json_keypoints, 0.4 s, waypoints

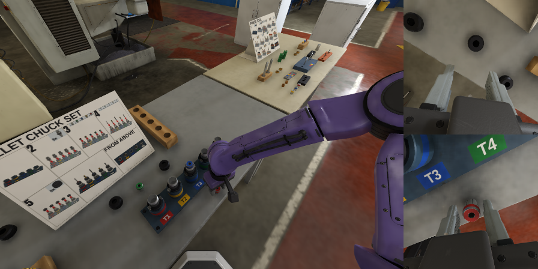R 373 -57 894, 0 0 -100, 52 -86 0, 38. L 200 667 1024, 18 -10 -98, -31 -95 4, 50. Base. Head 0 49. Camera 128 0 1475, 66 0 -75, 0 -100 0
{"right": {"points": [373.5, -57.1, 1014.1, 358.4, -31.9, 894.2, 388.4, -81.6, 894.1]}, "left": {"points": [178.2, 679.1, 1141.4, 189.0, 633.4, 1025.5, 210.8, 700.3, 1022.5]}, "base": [0.0, 0.0, 0.000], "head": [-0.001, 0.849]}

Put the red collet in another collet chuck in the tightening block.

{"right": {"points": [373.5, -57.5, 1013.6, 368.4, -48.3, 893.7, 378.7, -65.4, 893.6]}, "left": {"points": [178.2, 679.0, 1141.5, 189.0, 633.3, 1025.6, 210.9, 700.2, 1022.6]}, "base": [0.3, 0.0, 0.000]}
